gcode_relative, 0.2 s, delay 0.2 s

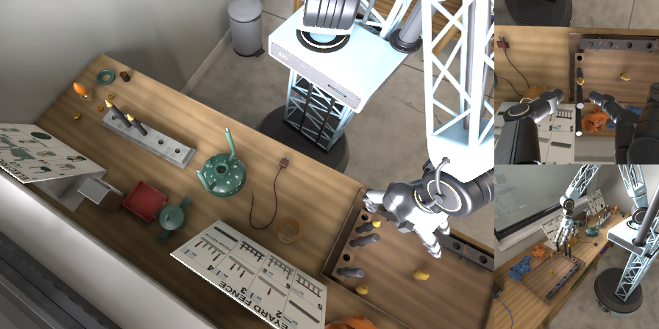R 379 455 280, -1 -1 -100, -18 98 -1, 46, tips 0 -36 176, 30 124 157, 0 33 178, -30 124 157. Base. Camera 681 312 974, -22 -28 -93, -68 73 -6

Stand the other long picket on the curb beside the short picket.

G91 G1 X0.4 Y2.4 Z-39.0 A0.0 B0.0 C0.3 S45.5
